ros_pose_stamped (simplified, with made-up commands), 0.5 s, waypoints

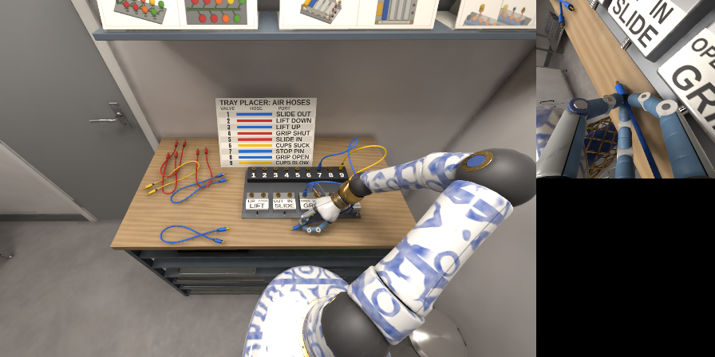R 390 22 28, -16 64 -75, 18 -73 -66, 6, tips 0 -12 145, 10 7 146, -8 4 147. Base. Head 0 50. Camera 17 151 735, 64 0 -77, 0 -100 0
pose: {position: {x: 0.3903, y: 0.0217, z: 0.0281}, orientation: {x: -0.928, y: -0.113, z: 0.042, w: 0.352}}
gripper: {position: 0.0062}
thumb: {thumb_x: 0.0000, thumb_y: -0.0124, thumb_z: 0.1450}
index: {index_x: 0.0096, index_y: 0.0070, index_z: 0.1465}
middle: {middle_x: -0.0081, middle_y: 0.0037, middle_z: 0.1468}
base: {forward: 0.0000, left: 0.0000, turn_left: 0.000}
head: {pan: 0.000, tilt: 0.873}

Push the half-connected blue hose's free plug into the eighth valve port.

pose: {position: {x: 0.3892, y: 0.0232, z: 0.0561}, orientation: {x: -0.936, y: -0.114, z: 0.040, w: 0.331}}
gripper: {position: 0.0028}
thumb: {thumb_x: 0.0000, thumb_y: -0.0120, thumb_z: 0.1468}
index: {index_x: 0.0060, index_y: 0.0065, index_z: 0.1447}
middle: {middle_x: -0.0066, middle_y: 0.0037, middle_z: 0.1470}
base: {forward: 0.0002, left: -0.0001, turn_left: 0.000}
